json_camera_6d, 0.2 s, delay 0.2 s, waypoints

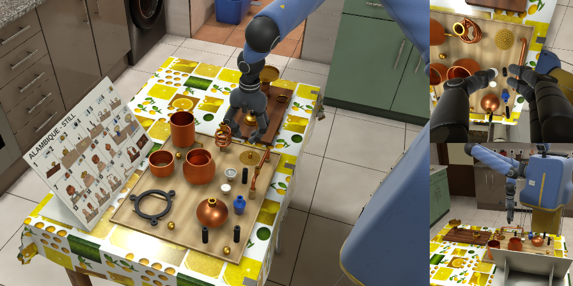R 98 -29 1323, -1 74 68, 96 20 -21, 25, tips 0 -24 176, 15 23 178, -15 23 178. Base. Camera 1046, 0 -74 -67
{"arm": {"position": [0.098, -0.029, 1.323], "rotation": [0.292, -0.647, 0.704, 0.956, 0.202, -0.212], "gripper": 0.025, "thumb": [0.000, -0.024, 0.176], "index": [0.015, 0.023, 0.178], "middle": [-0.015, 0.023, 0.178]}, "base": [0.000, 0.000, 0.000]}

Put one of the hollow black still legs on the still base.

{"arm": {"position": [0.091, 0.006, 1.284], "rotation": [0.271, -0.641, 0.718, 0.963, 0.184, -0.199], "gripper": 0.024, "thumb": [0.000, -0.025, 0.177], "index": [0.015, 0.023, 0.178], "middle": [-0.015, 0.023, 0.178]}, "base": [0.001, 0.000, 0.000]}
